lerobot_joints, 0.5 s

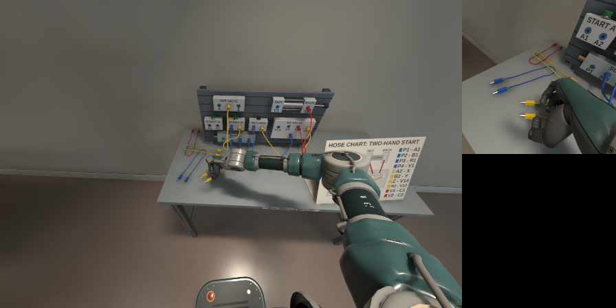R joints 68 31 -98 89 48 -32 73, 568 53 833, -14 41 -90, 97 24 -4, 14, tips 17 27 106, 17 68 107, 6 44 74, -10 40 66, -21 40 59. Torso joints 731. Base. Head -5 48. Camera 133 -9 1450, 67 -6 -74, -9 -100 0
{"j1.pos": 68.5, "j2.pos": 30.9, "j3.pos": -98.3, "j4.pos": 89.0, "j5.pos": 48.5, "j6.pos": -32.2, "j7.pos": 72.8, "grip.pos": 15, "thumb_x.pos": 17.4, "thumb_y.pos": 26.6, "thumb_z.pos": 106.2, "index_x.pos": 17.4, "index_y.pos": 67.9, "index_z.pos": 107.5, "middle_x.pos": 6.3, "middle_y.pos": 43.6, "middle_z.pos": 74.1, "ring_x.pos": -10.2, "ring_y.pos": 40.2, "ring_z.pos": 66.3, "little_x.pos": -21.4, "little_y.pos": 39.5, "little_z.pos": 59.0, "t1.pos": 730.8, "forward.pos": 0.0, "left.pos": 0.0, "turn_left.pos": 0.0, "pan.pos": -4.9, "tilt.pos": 47.9}

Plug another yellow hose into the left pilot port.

{"j1.pos": 73.2, "j2.pos": 25.2, "j3.pos": -110.2, "j4.pos": 74.5, "j5.pos": 83.1, "j6.pos": -16.4, "j7.pos": 37.5, "grip.pos": 15, "thumb_x.pos": 17.5, "thumb_y.pos": 26.4, "thumb_z.pos": 106.2, "index_x.pos": 17.4, "index_y.pos": 67.9, "index_z.pos": 107.4, "middle_x.pos": 6.3, "middle_y.pos": 43.7, "middle_z.pos": 74.2, "ring_x.pos": -10.4, "ring_y.pos": 40.4, "ring_z.pos": 65.7, "little_x.pos": -21.7, "little_y.pos": 39.7, "little_z.pos": 58.8, "t1.pos": 730.8, "forward.pos": 0.0, "left.pos": 0.0, "turn_left.pos": 0.0, "pan.pos": -5.1, "tilt.pos": 47.9}
